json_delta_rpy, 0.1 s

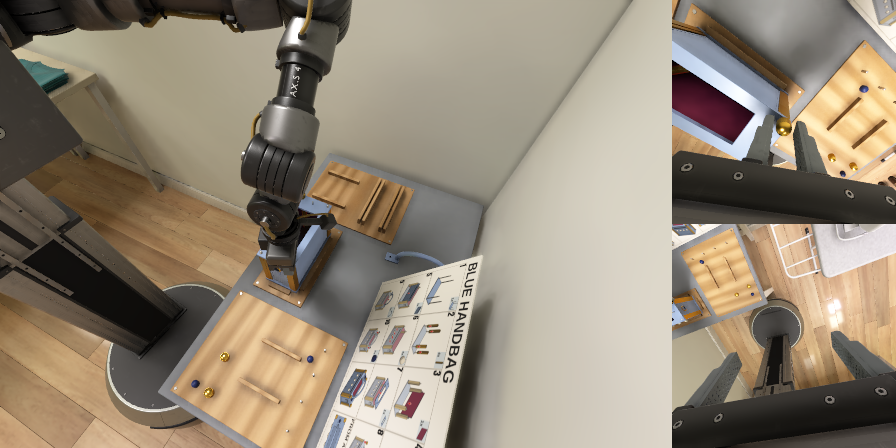R 336 -154 516, 0 0 -100, 0 -100 0, 110. L 438 270 149, 0 0 -100, 51 -86 0, 25. Camera 676 56 735, -29 50 -82, 85 53 2

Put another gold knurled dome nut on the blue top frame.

{"left": {"position": {"x": 0.2, "y": 0.0, "z": 6.9}, "rotation": {"roll": 0.0, "pitch": 0.0, "yaw": 0.1}}}
